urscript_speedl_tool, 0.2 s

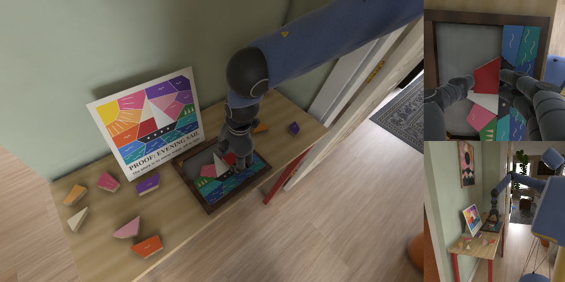R 108 580 361, 7 100 7, 60 1 -80, 38, tips 0 -44 178, 15 17 179, -15 16 179. Base. Camera 629, 5 80 60, 100 -7 0

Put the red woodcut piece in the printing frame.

speedl(in_tool([-0.001, 0.004, -0.005, -0.02, 0.01, -0.03]), a=5)
rq_move(217)
set_thumb([0.000, 0.000, 0.000])
set_index([0.000, 0.000, 0.000])
set_middle([0.000, 0.000, 0.000])
set_base([0.000, 0.000, 0.00])
